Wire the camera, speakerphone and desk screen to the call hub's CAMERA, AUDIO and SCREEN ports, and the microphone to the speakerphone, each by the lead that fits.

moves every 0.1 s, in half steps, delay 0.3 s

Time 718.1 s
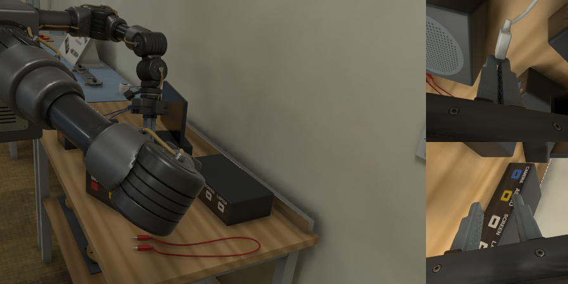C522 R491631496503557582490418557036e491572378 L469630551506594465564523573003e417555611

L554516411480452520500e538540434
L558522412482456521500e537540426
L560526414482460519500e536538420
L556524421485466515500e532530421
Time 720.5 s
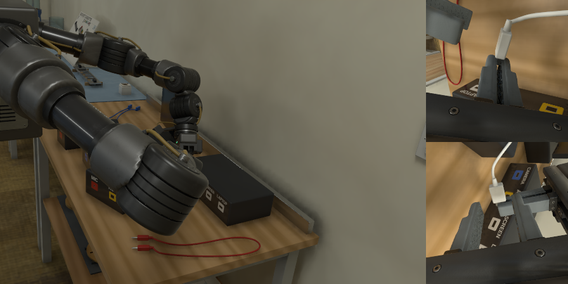C522 R491633499503558581490419558036e492573381 L499639507510582443486558581003e437571571

R497518526
R498510518
R500506510
R501502504
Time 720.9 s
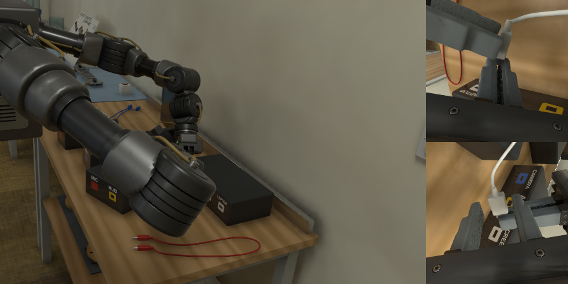C522 R492638506504560580491420560036e495579388 L499639507510582443486558581003e437571571

hold
hold
R500500500500500500464
hold
hold
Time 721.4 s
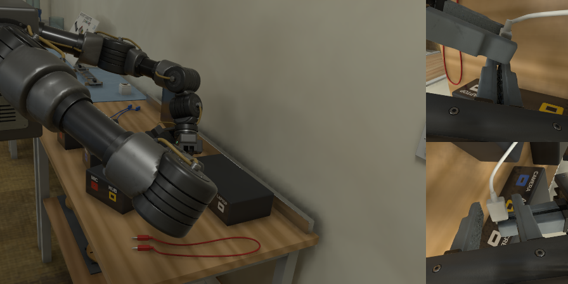C522 R492639508504560580491420560036e496581391 L499639507510582443486558581003e437571571

hold
R498500500
hold
hold
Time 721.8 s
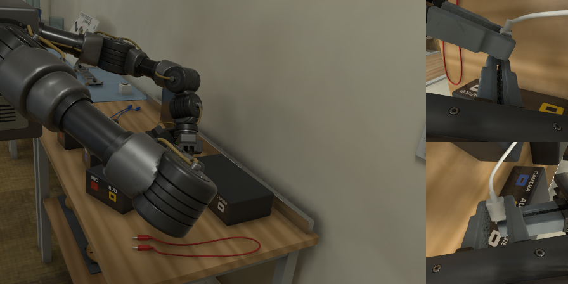C522 R492639508504560580491420560019e496581391 L499639507510582443486558581003e437571571

L500500500500500500519
hold
hold
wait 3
L499490504
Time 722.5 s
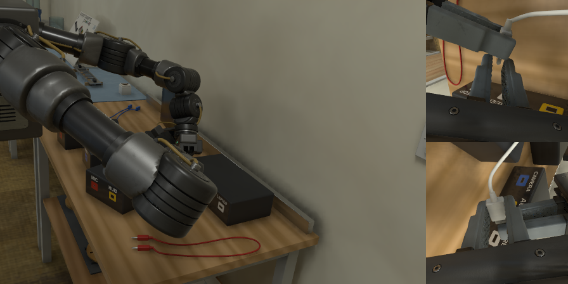C522 R492639508504560580491420560019e496581391 L499639507510582443486558581020e437571571

L498474510
L504454523501504494500
L517438540505510485500
R504500499495498497500 L535440550511518474500
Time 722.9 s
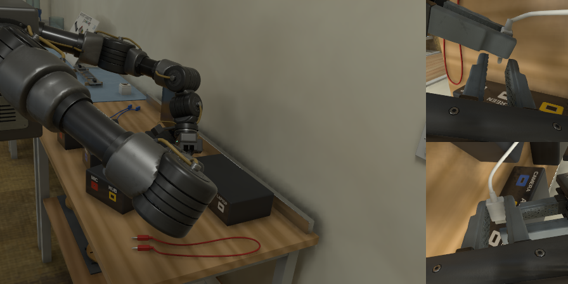C522 R492639508504560580491420560019e496581391 L499638507510582443486558581022e437570572

R513500496487496493500 L557460552518526461500
R526502493474492487500 L570484547523532454500
R537504487459488480500 L573500541526534452500
R549502481448484475500 L576506539530536451500
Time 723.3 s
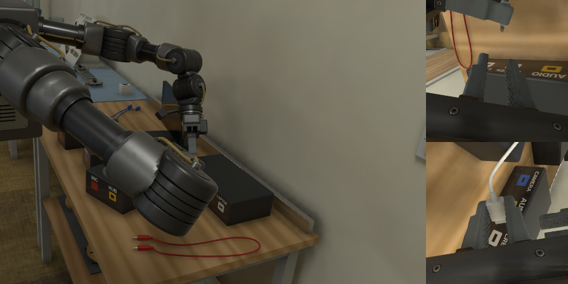C522 R492639507504562579489422562019e496580391 L504626516517583447502554584022e436563577

R560498477438480473500 L575510541532536451500
R562494476436476475500 L572514539531532457500
R558492475437476479500 L572520537529528465500
R549494477442478484500e532436614 L560524528523520474500
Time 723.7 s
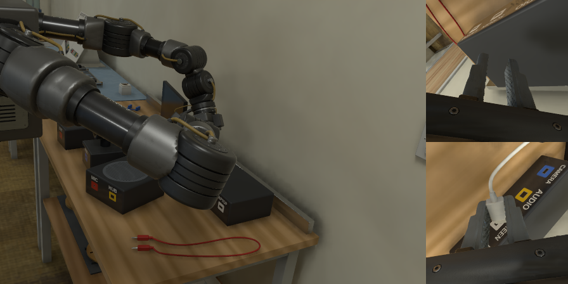C522 R501640504508581558473446579019e503574401 L520626524533584457539529587022e438557575

R540496481453482489500e523428602 L538530516515510485500
R531496488465488493500e512440576 L517528507507504493500e503518476
R520496494478492496500e502462549 L506518501e500508488
R509496498488494498500e501476527 L500506500500500498500e498500500
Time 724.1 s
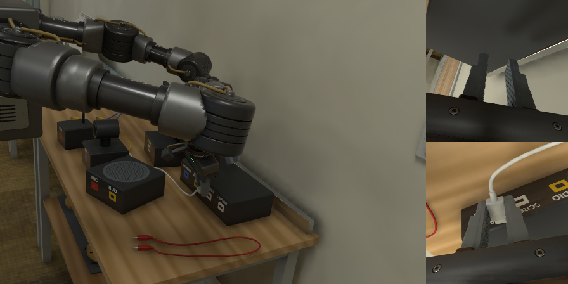C522 R512639500513597522453486587019e512562424 L533630531545582465559503581022e440558565

R503500496
hold
hold
hold
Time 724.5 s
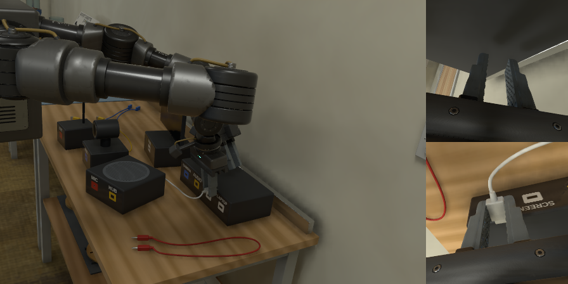C522 R516638498515598509448500585019e514553435 L534634532546582466560500580022e441561562

hold
R495502505 L500506500500500500478
R490508510e501492516 L500512500
R481516523e500492531 L498514500
R475522534e497502544 L498512502
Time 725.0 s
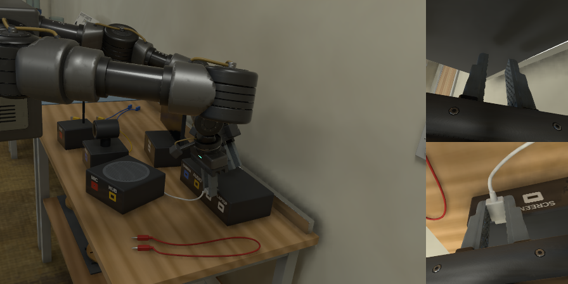C522 R516638498515598509448500586019e514552435 L534634532546582466560500580022e441561562

R474528540e497514546 L500510502e499506496
R475534536 L498512500e500510500
R481534523 L498510498e500510502
R491528515 L500504498e498504498
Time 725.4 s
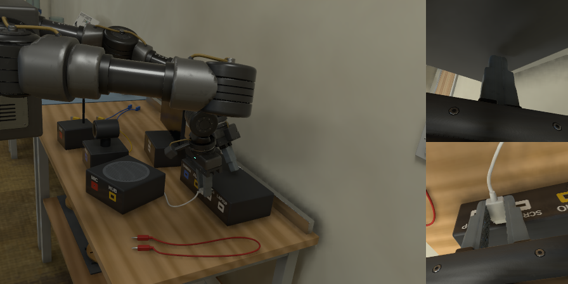C522 R512642504515598509448500586019e514552441 L534636532546582466560500580000e441562561

R496526507 L498508498e499506494
R499518506 L500506500
R503510505 L500508500
R509504506 L500510500
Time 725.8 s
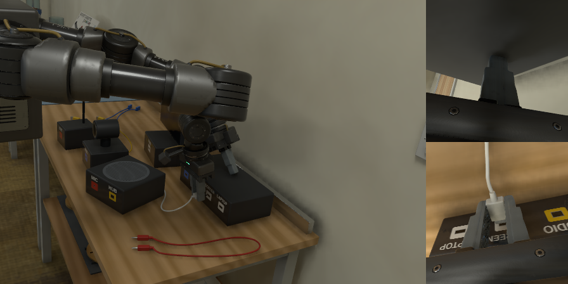C522 R509649508515598509448500586019e513556448 L534638532546582466560500580000e441564561

R513502507
R513502507
R509502506
R507502504
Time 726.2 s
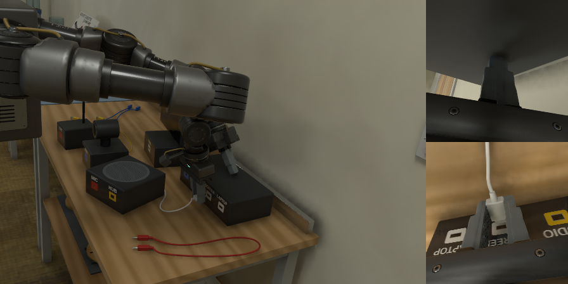C522 R510651509515598509448500585019e513558450 L534638532546582466560500580000e441564560

R507502504
R505502503
R505504503
R507504504
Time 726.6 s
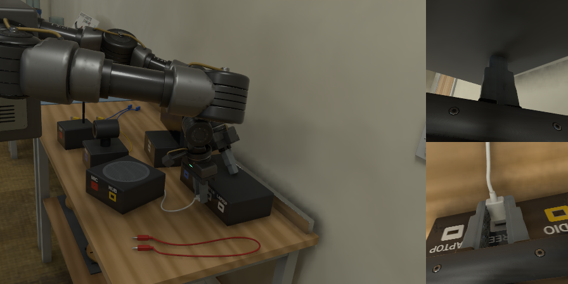C522 R511651510515598509448500585019e513558450 L534638532546582466560500580000e441564560

hold
R509502504
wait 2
R504504503
R500504500
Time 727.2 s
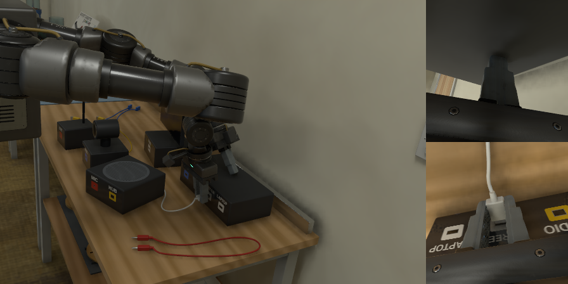C522 R511651510515599509448500585019e513558450 L534638532547581466560499580000e441564560

R500504502
R499504504
hold
hold
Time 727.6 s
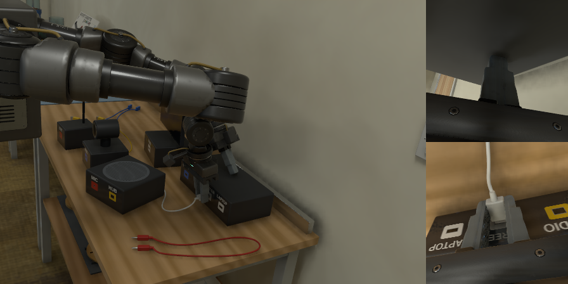C522 R512651511515598509448500586019e513558450 L534638532547582466560500580000e441564560

hold
R500502502
R500502500
R501502496
R503502496
R505502495
hold
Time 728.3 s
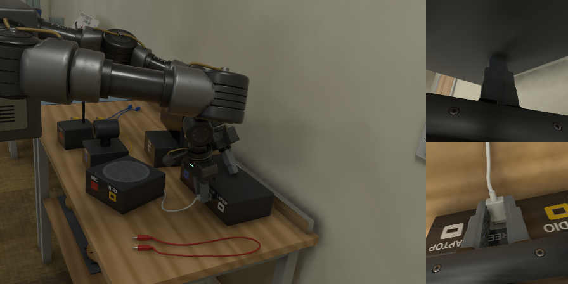C522 R512651511515598509448500586019e513558450 L534638532546582466560500580000e441564560

R506504499
R508504502
R507504505
R507504505
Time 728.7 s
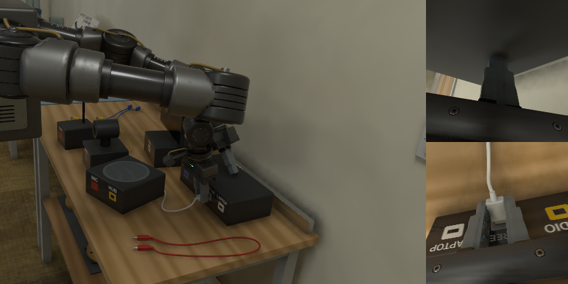C522 R511651510515598509448500585019e513558449 L534638532547581465560500580000e441564560

hold
hold
R504502501
R500502500
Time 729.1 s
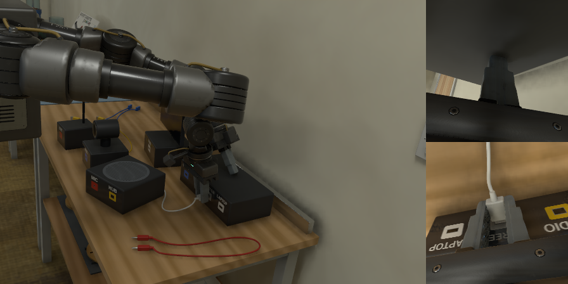C522 R512651510515598509448500585019e513558450 L534638532547582466560500580000e441564560

R500500500
R500498500
hold
R502498502
R504500503
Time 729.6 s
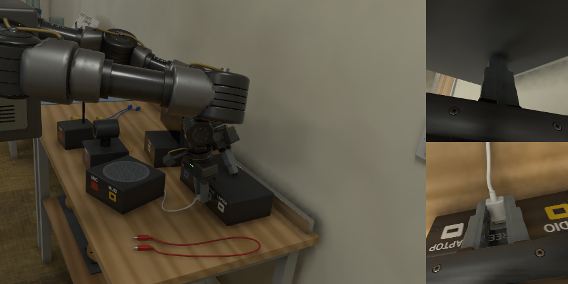C522 R511651510515598509448500586019e513558450 L534638532546582466560500580000e441564560

R504502503
R502504500
R502506500
R502508500
R500510500
R502510500
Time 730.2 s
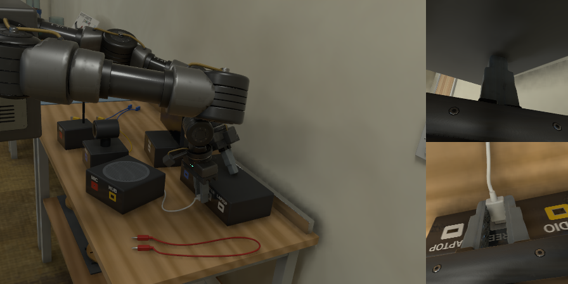C522 R511651510515598509448500586019e513559450 L534638532547582466560500580000e441564560

R502508500
R504504503
R505502503
hold
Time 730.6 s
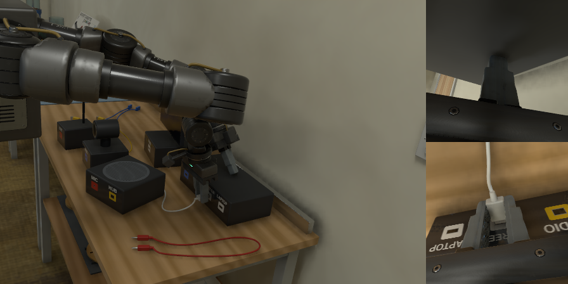C522 R511651510516598509448500586019e513559450 L534638532547582466560500580000e441564560

R505502503
hold
hold
R509502506 L500512500
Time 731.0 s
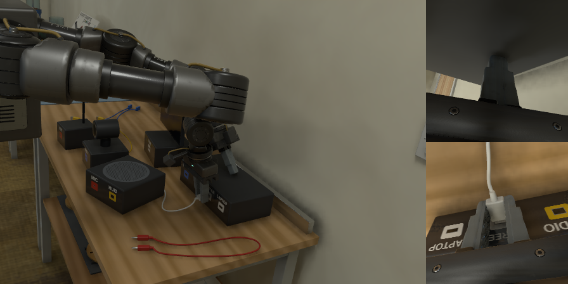C522 R512651511515599509448500586019e513559450 L534638532547582466560500580000e441564560

R515502509
R518502510 L500514500
R520502512
R516502509
hold
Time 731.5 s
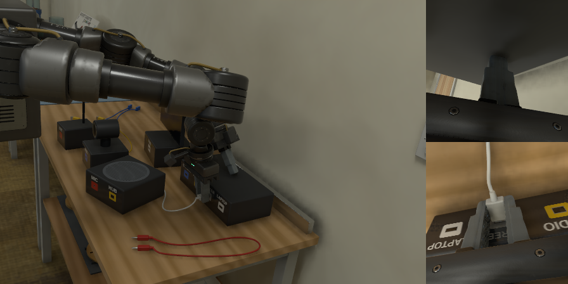C522 R512651511514599508448500585019e512559451 L534638532547581466560499580000e441564560

R509502506
R505500503
R504500503
hold
R504500503
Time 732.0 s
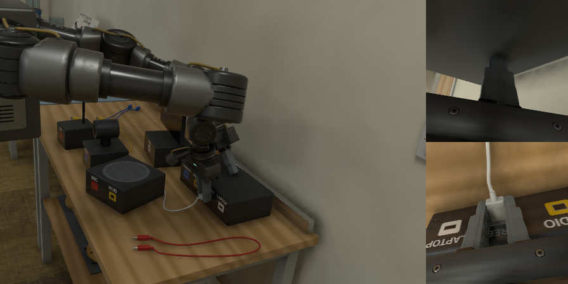C522 R513651511514599508448500586019e512559451 L534638532547581466560499580000e441565560

hold
hold
L502502500500500500500
hold
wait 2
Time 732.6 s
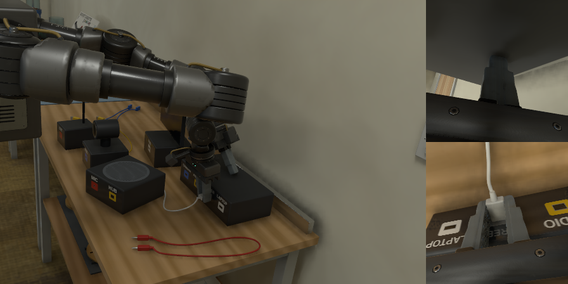C522 R513651511515599509448500586019e512559451 L534638532547581466560500580000e441564560

R504500503500500498515 L500502500500500500540
R504500503500500498514 L500502500500500500540
L500502500500500500540
L500502500500500502540
L499502496500500502536
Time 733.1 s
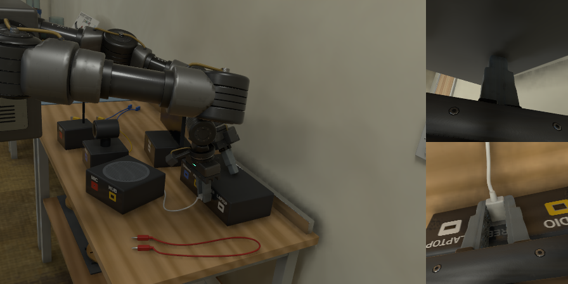C522 R513651511515599508448500586019e512559451 L534638532547581466560500580000e440564561

R498500498
L502502500
hold
hold
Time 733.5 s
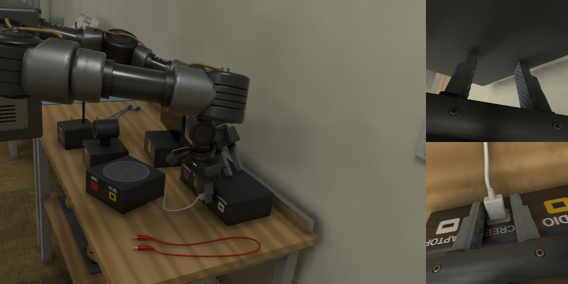C522 R513650512515598509448500586033e513559451 L534638532546582465560500580053e441564560

L498490502
L494470501
L491432504
L488396510
